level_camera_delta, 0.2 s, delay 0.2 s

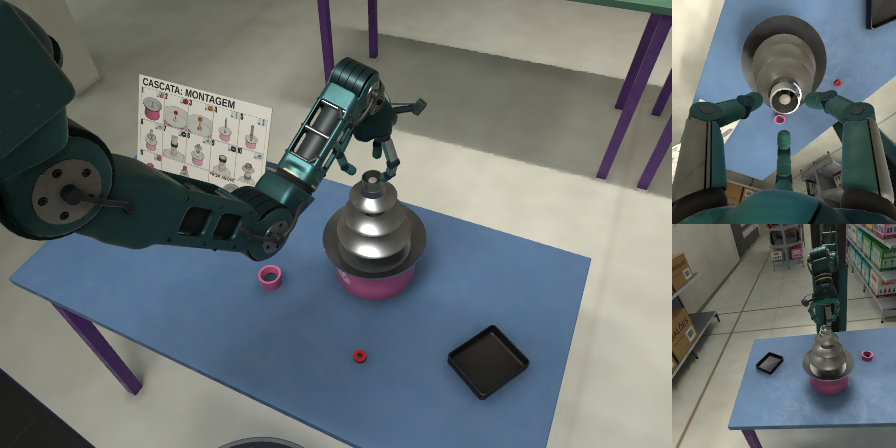R 17 719 771, 0 100 -1, -34 -1 -94, 57, tips 0 -37 153, 32 18 152, -32 19 152. Camera 1781, -5 75 65, 100 7 0

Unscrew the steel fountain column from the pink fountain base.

R502518498500515500501t500500500i500500500m499500500
